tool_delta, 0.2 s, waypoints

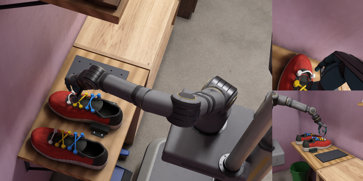R -72 1391 872, 5 100 -5, -67 7 74, 18, tips 13 18 104, 13 61 105, 5 37 63. Base. Camera 1515, 9 84 54, 99 -11 0

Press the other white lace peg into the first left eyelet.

R469491473499498471507t500495500i500505500m500500499 B500500500
